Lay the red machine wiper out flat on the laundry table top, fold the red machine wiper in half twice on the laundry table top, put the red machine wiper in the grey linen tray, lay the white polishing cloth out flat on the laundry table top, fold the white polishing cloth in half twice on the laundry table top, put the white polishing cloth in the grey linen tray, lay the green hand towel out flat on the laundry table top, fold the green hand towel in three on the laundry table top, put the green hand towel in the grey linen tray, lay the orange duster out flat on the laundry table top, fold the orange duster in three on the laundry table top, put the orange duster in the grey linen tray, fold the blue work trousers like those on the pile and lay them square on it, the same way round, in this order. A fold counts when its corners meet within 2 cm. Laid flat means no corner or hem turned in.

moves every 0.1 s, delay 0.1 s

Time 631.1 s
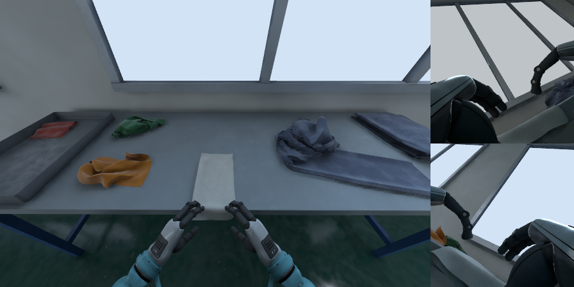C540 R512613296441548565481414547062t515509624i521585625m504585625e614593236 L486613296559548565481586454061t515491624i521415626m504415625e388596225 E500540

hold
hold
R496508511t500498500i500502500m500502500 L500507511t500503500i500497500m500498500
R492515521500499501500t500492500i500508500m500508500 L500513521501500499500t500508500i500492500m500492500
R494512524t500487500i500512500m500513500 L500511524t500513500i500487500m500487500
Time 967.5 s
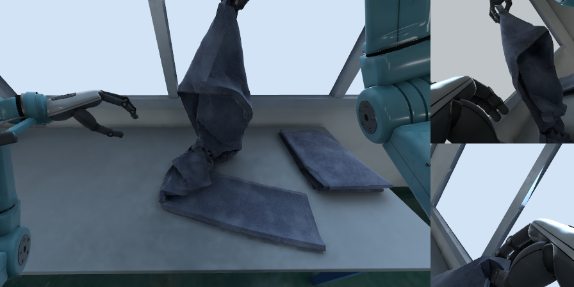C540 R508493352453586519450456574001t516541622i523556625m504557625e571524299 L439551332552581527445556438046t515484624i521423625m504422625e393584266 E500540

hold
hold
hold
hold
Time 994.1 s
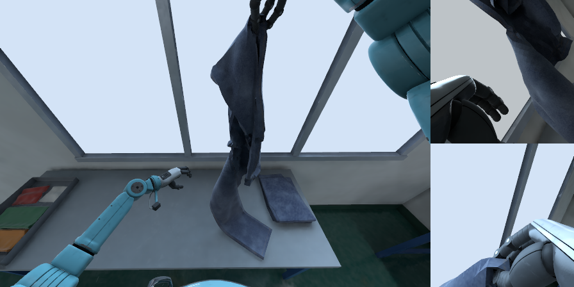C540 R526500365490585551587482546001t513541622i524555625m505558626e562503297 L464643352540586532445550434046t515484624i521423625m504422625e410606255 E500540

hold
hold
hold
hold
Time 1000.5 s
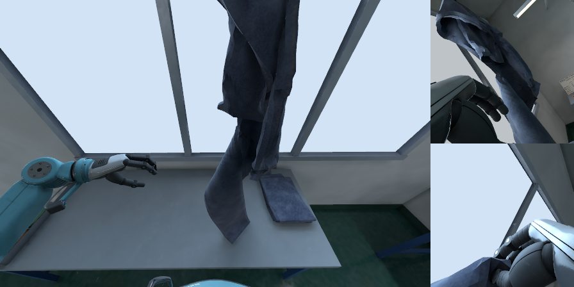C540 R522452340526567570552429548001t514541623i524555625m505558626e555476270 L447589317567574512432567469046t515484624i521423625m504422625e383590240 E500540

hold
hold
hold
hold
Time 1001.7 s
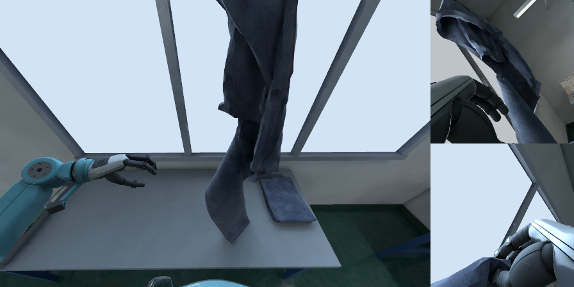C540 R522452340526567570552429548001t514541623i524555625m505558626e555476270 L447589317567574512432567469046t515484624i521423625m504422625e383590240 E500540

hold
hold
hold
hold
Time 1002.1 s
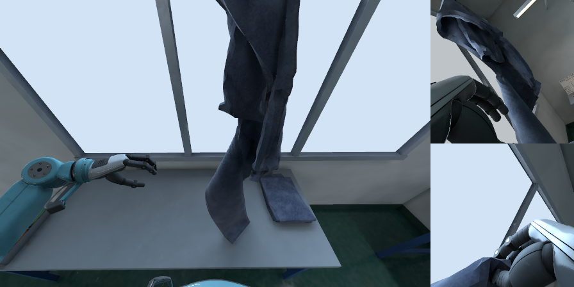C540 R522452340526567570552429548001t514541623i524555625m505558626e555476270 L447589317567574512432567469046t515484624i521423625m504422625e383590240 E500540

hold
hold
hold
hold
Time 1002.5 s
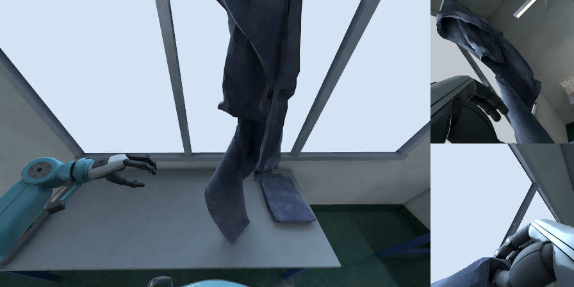C540 R522452340526567570552429548001t514541623i524555625m505558626e555476270 L447589317567574512432567469046t515484624i521423625m504422625e383590240 E500540

hold
hold
hold
hold
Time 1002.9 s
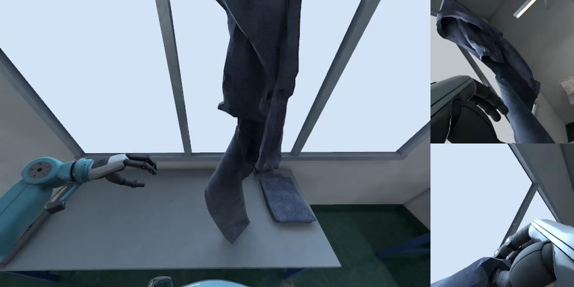C540 R522452340526567570552429548001t514541623i524555625m505558626e555476270 L447589317567574512432567469046t515484624i521423625m504422625e383590240 E500540

hold
hold
hold
hold
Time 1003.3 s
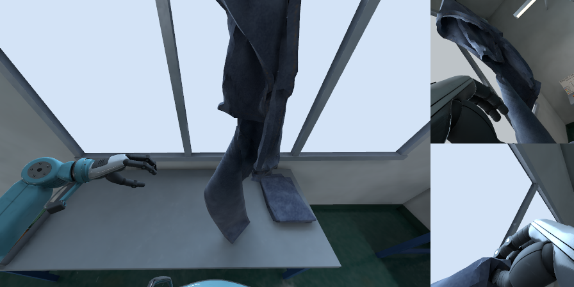C540 R522452340526567570552429548001t514541623i524555625m505558626e555476270 L447589317567574512432567469046t515484624i521423625m504422625e383590240 E500540

hold
hold
hold
hold
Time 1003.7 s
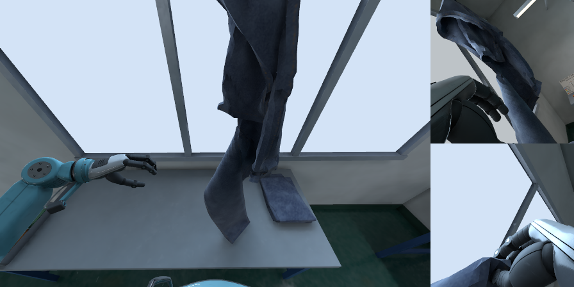C540 R522452340526567570552429548001t514541623i524555625m505558626e555476270 L447589317567574512432567469046t515484624i521423625m504422625e383590240 E500540

hold
hold
hold
hold
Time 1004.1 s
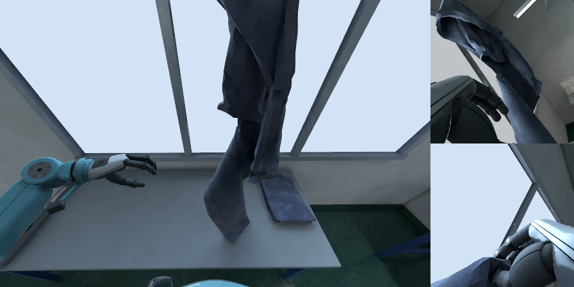C540 R522452340526567570552429548001t514541623i524555625m505558626e555476270 L447589317567574512432567469046t515484624i521423625m504422625e383590240 E500540

hold
hold
hold
hold
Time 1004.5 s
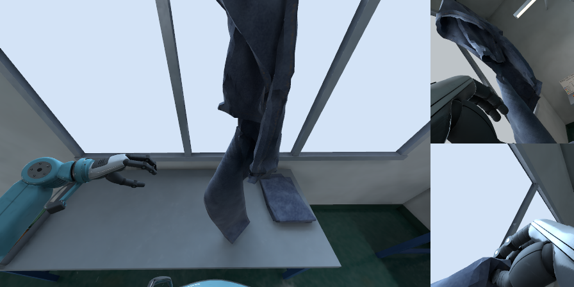C540 R522452340526567570552429548001t514541623i524555625m505558626e555476270 L447589317567574512432567469046t515484624i521423625m504422625e383590240 E500540

hold
hold
hold
hold
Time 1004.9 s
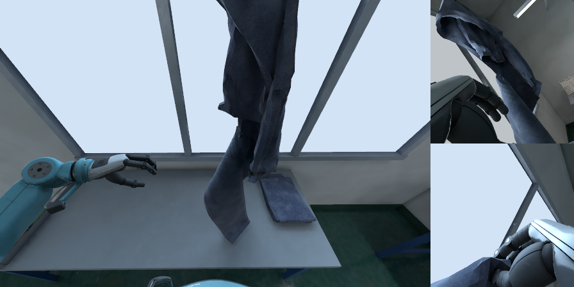C540 R522452340526567570552429548001t514541623i524555625m505558626e555476270 L447589317567574512432567469046t515484624i521423625m504422625e383590240 E500540

hold
hold
hold
hold
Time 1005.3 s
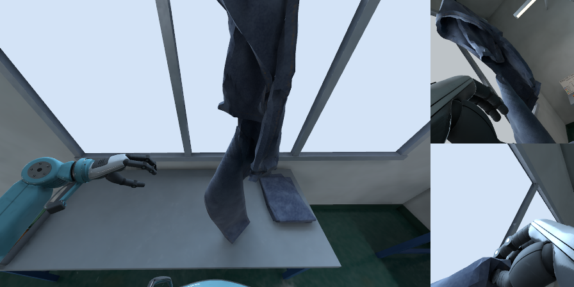C540 R522452340526567570552429548001t514541623i524555625m505558626e555476270 L447589317567574512432567469046t515484624i521423625m504422625e383590240 E500540

hold
hold
hold
hold
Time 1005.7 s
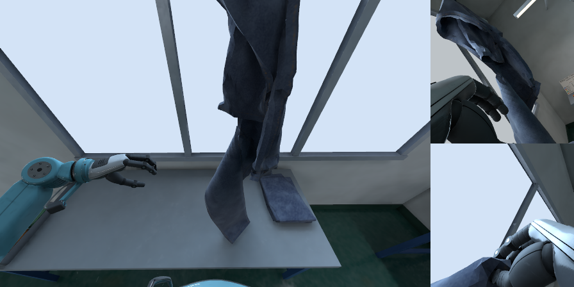C540 R522452340526567570552429548001t514541623i524555625m505558626e555476270 L447589317567574512432567469046t515484624i521423625m504422625e383590240 E500540

hold
hold
hold
hold
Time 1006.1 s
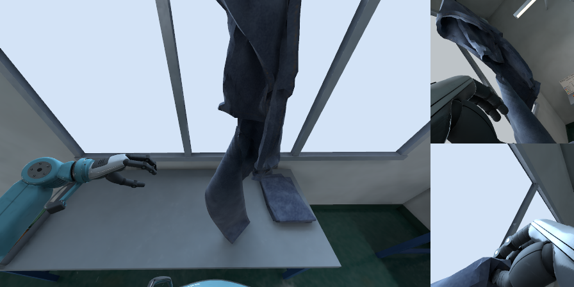C540 R522452340526567570552429548001t514541623i524555625m505558626e555476270 L447589317567574512432567469046t515484624i521423625m504422625e383590240 E500540

hold
hold
hold
hold
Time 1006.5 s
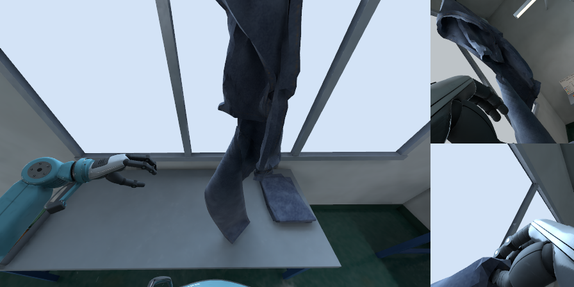C540 R522452340526567570552429548001t514541623i524555625m505558626e555476270 L447589317567574512432567469046t515484624i521423625m504422625e383590240 E500540

hold
hold
hold
R498503502 L508505498507500502500t500502500i500499500m500499500
R495507505501501499500 L517509496514500505500t500503500i500497500m500498500
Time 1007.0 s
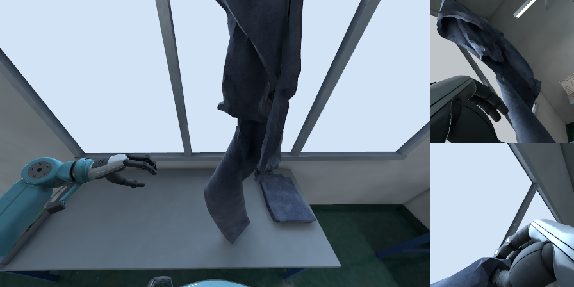C540 R522452340526566570552429548001t514541623i524555625m505558626e555476270 L447589317566574513432567469046t515484624i521423625m504422625e383590240 E500540

R494509507 L521510495517499507500
R494508507501501499500 L520509495518499507500t500502500m500498500
R494508507 L520510494518500507500i500499500
R494508506501501499500 L521510494517500507500t500502500i500498500m500498500
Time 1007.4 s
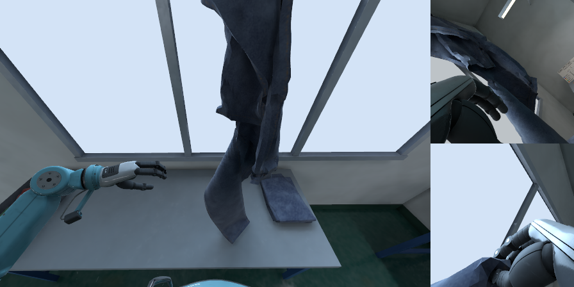C540 R520456343528566570552428547001t514541623i524555625m505558626e553477272 L455593316560574529427566483051t515486624i521420625m504420625e386594237 E500540

R494508506 L522510495517500507500
R494509507501501499500 L522511495517500507500t500502500i500498500m500498500
R494509507 L522511495517500507500
R494509507501501499500 L521511494517500506500t500502500i500498500m500498500
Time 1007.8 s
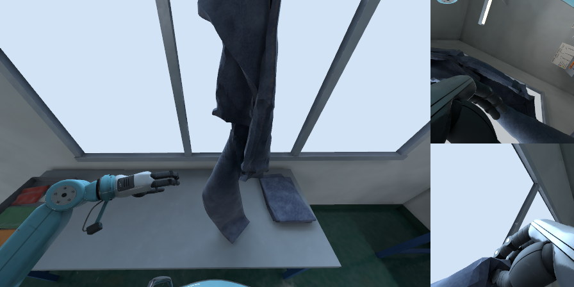C540 R517461346529565570552427545001t514541623i524555625m505558626e551480275 L465598315552570550419559501055t515488624i521418625m504418625e392599232 E500540

R493509507 L520511495517500506500m500498500
R493509506 L520511495517500507500t500502500i500498500m500498500
R494508506501501499500 L521511495518500507500t500502500i500498500m500498500
R495508506 L522512495517500507500t501502500i500498500
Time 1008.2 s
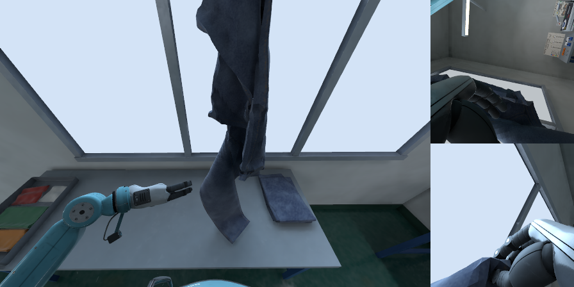C540 R515464349530564571552427544001t514541623i524555625m505558626e549481277 L472602314546561564415550513059t515490624i521416625m504416625e396602229 E500540

R494508507501501499500 L521511495517500507500t501502500i500498500m500498500
R494508507 L520511495517500507500t500502500i500498500m500498500
R494509507501500499500 L520511496517500507500t500502500
R494509506501501499500e495503502 L520511497517500507500t500502500i500498500m501498500
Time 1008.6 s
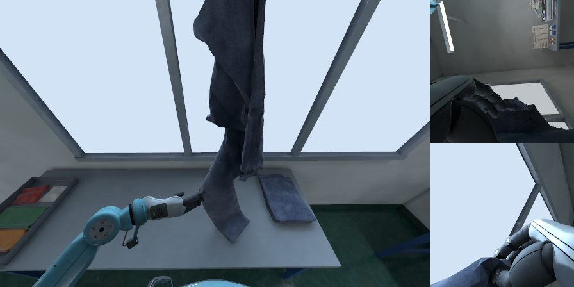C540 R513469353532563571552426543001t514541623i524555625m505558626e546484280 L482607312540546580410534525064t515492624i521414625m504414625e403607224 E500540

R494508506501501499500e493503502 L521512497517500507500t500502500e515506492
R493508506501501499500e493504503 L521513496517500507500t500502500i500498500m500498500e513506493
R493509506e493506504 L521513495517500507500t500502500m500498500e511505495
R494509507501501499500e493506504 L520511496517501507500t500502500i500498500m500498500e509504498
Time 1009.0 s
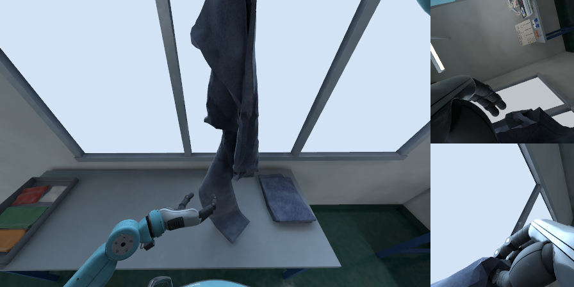C540 R510473356534562571551425541001t514541623i524555625m505558626e543486281 L491611312535528589407517532068t515494624i522412625m504412625e409609221 E500540

R494508507e493505503 L520511496517501507500t500502500m500498500
R495507506501500499500e494505503 L519511496516500506500t500502500
R497504503501500499500e497503502 L513507497510500504500
Re498501500
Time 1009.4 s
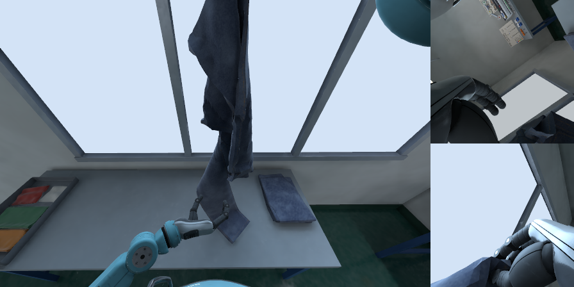C540 R508477359535561571550424540001t514541623i524555625m505558626e541488282 L499615310534510594406501534072t515497624i522410625m504410625e412610221 E500540

Rm500488494
L499500499500500500500
hold
Ri496483492
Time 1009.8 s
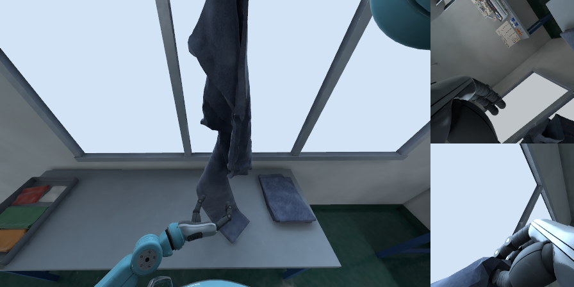C540 R508477359535561571550423540001t514541623i524555625m504558626e541488282 L499615310534509594406500534072t515497624i522410625m504410625e412610222 E500540

hold
hold
hold
Ri494485493
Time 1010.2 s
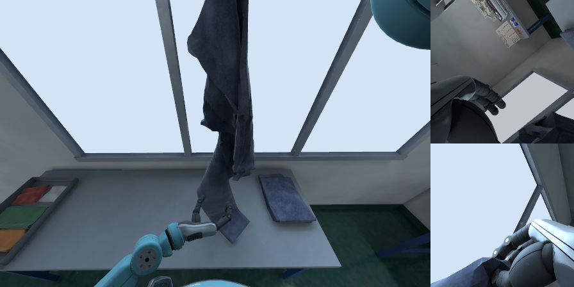C540 R508477359535561571550423540000t515540623i526554625m504557626e541488282 L499615310534509594406500534072t515497624i522410625m504410625e412610221 E500540

hold
Rm501489495
Rt504526489
Ri497484492
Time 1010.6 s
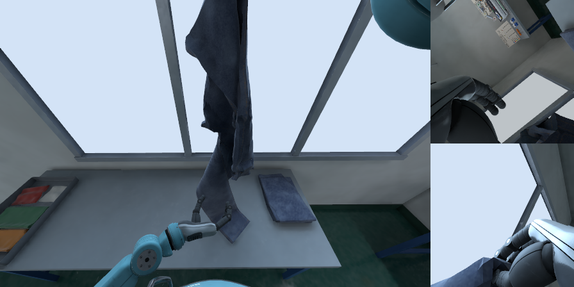C540 R508477359535561571550423540000t514540623i523554625m504556626e541488282 L499615310534509594406500534072t515497624i522410625m504410625e412610221 E500540

hold
Rt504526488i497483492m500489494
hold
hold
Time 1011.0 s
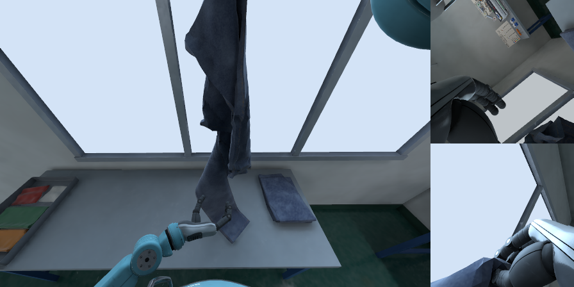C540 R508477359535561571550423540000t514540624i524554625m504556626e541488282 L499615310534509594406500534072t515497624i522410625m504410625e412610221 E500540

hold
Rm501491496
Rt504526488
hold
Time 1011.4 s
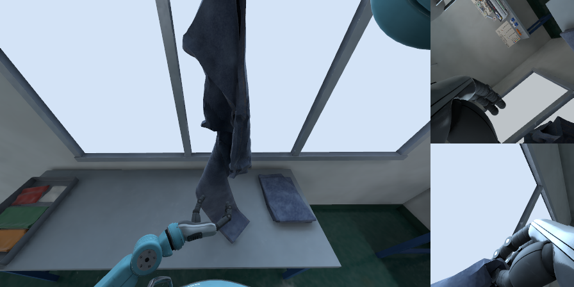C540 R508477359535561571550423540000t515540624i524553625m504552624e541488282 L499615310534509594406500534072t515497624i522410625m504410625e412610221 E500540

hold
hold
hold
hold
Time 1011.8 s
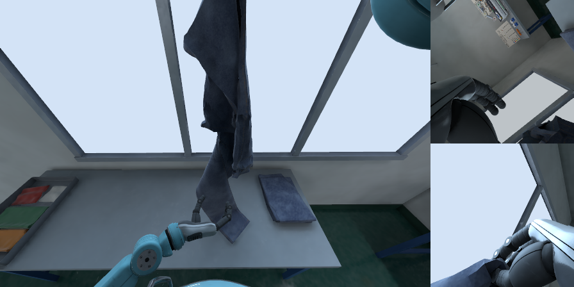C540 R508477359535561571550423540000t515540624i524553625m504552624e541488282 L499615310534509594406500534072t515497624i522410625m504410625e412610221 E500540

hold
hold
hold
hold
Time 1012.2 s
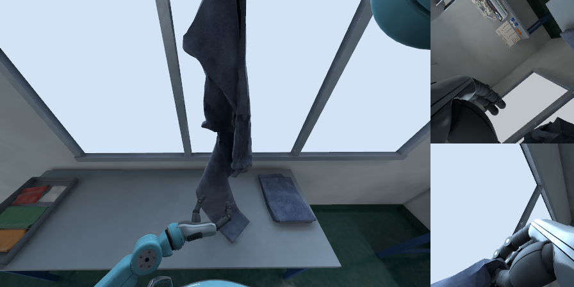C540 R508477359535561571550423540000t515540624i524553625m504552624e541488282 L499615310534509594406500534072t515497624i522410625m504410625e412610221 E500540

hold
hold
hold
hold
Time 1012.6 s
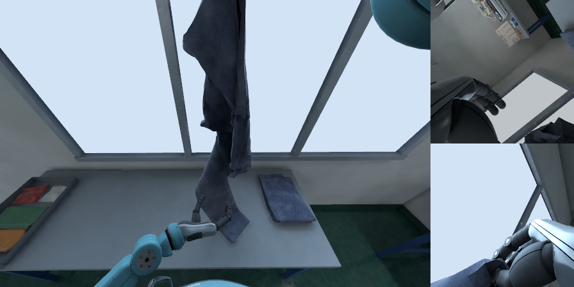C540 R508477359535561571550423540000t515540624i524553625m504552624e541488282 L499615310534509594406500534072t515497624i522410625m504410625e412610221 E500540

hold
hold
hold
hold
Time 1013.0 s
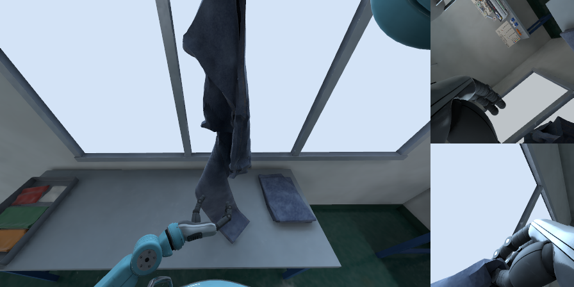C540 R508477359535561571550423540000t515540624i524553625m504552624e541488282 L499615310534509594406500534072t515497624i522410625m504410625e412610221 E500540

hold
hold
hold
hold
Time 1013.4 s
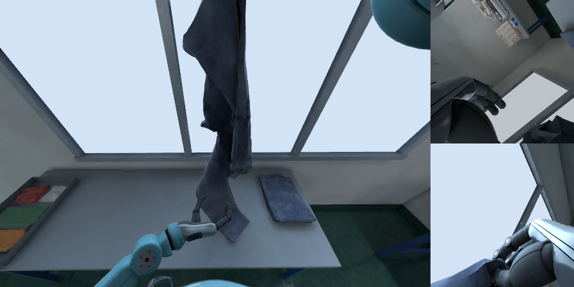C540 R508477359535561571550423540000t515540624i524553625m504552624e541488282 L499615310534509594406500534072t515497624i522410625m504410625e412610221 E500540

hold
hold
hold
hold
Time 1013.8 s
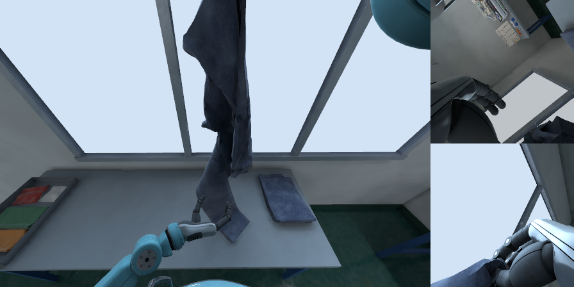C540 R508477359535561571550423540000t515540624i524553625m504552624e541488282 L499615310534509594406500534072t515497624i522410625m504410625e412610221 E500540

hold
hold
hold
hold
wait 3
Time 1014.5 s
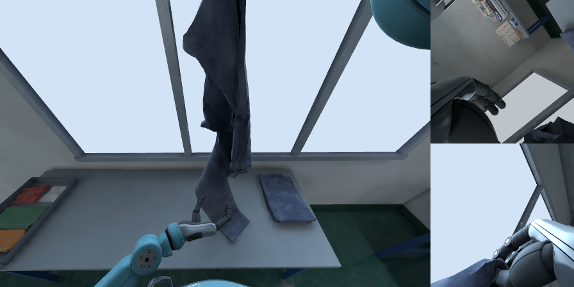C540 R508477359535561571550423540000t515540624i524553625m504552624e541488282 L499615310534509594406500534072t515497624i522410625m504410625e412610221 E500540

hold
hold
hold
hold
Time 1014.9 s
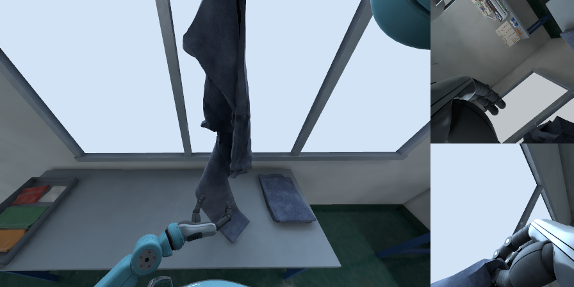C540 R508477359535561571550423540000t515540624i524553625m504552624e541488282 L499615310534509594406500534072t515497624i522410625m504410625e412610221 E500540

hold
hold
hold
hold
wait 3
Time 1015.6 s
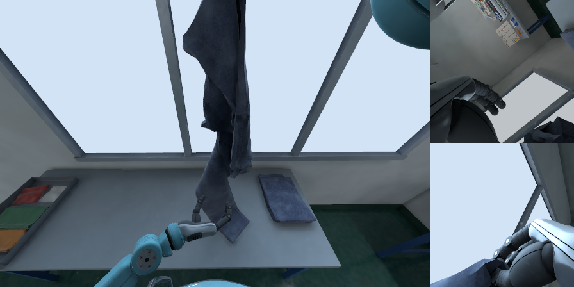C540 R508477359535561571550423540000t515540624i524553625m504552624e541488282 L499615310534509594406500534072t515497624i522410625m504410625e412610221 E500540

hold
hold
hold
L505501512499506500500
